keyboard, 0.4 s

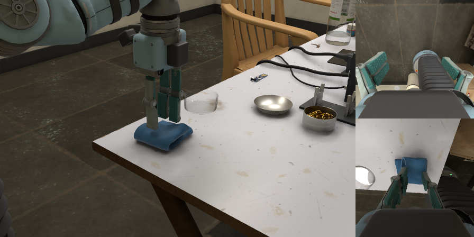R -28 341 688, 0 100 -2, -59 -2 -80, 34. L -354 145 1204, 0 100 0, 74 0 -67, 120. Camera 395, 0 45 89, 100 0 0

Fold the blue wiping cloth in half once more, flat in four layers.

R> d13 f2 w3 k4 q1 j3 z35
